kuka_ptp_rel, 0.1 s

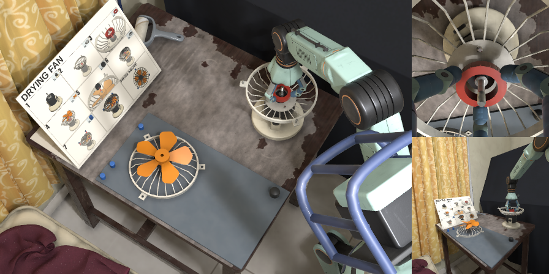R joints 23 19 93 5 58 -170, 458 -188 154, 0 0 -100, -82 57 0, 49, tips 0 -31 146, 29 16 146, -29 16 146. Torso joints 155. Base. Camera -31 670 1664, 32 -35 -88, -76 -65 -2

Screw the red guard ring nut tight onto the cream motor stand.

PTP_REL {A1 -0.01, A2 0.08, A3 0.08, A4 0.01, A5 -0.16, A6 0.00}
GRIP(33.8)
